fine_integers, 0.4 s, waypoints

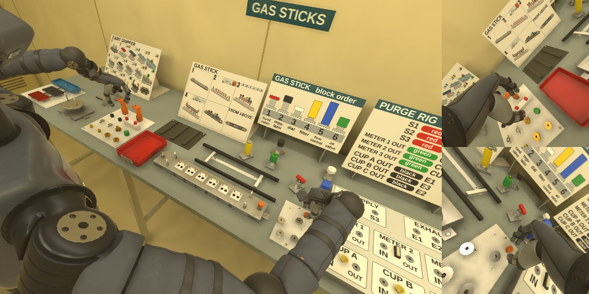R 655 -419 888, -1 1 -100, 84 54 0, 27, tips 15 26 124, 24 68 126, 7 68 125, -10 41 66, -22 40 59. L 401 390 1034, -1 0 -100, -100 0 1, 43, tips 15 -18 125, 23 -76 126, 6 -75 125, -10 -40 66, -21 -39 59. Base. Camera 117 -455 1520, 56 49 -66, 71 -70 8
65542,-41936,88839,-14996,-27501,-69,2675,1522,2620,12426,2404,6779,12592,654,6813,12549,-969,4079,6559,-2177,3958,5935,40111,39049,103387,22213,-22159,-81,4275,1499,-1770,12463,2334,-7558,12584,606,-7531,12524,-981,-4026,6599,-2102,-3936,5920,0,0,0

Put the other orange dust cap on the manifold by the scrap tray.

66031,-42032,88486,-14674,-27761,-58,2645,1446,2654,12429,2406,6774,12593,651,6819,12546,-968,4086,6516,-2164,3960,5943,40018,39035,103426,22209,-22159,-72,4271,1434,-1830,12474,2337,-7546,12584,604,-7530,12528,-983,-4025,6597,-2074,-3933,5925,2,2,2
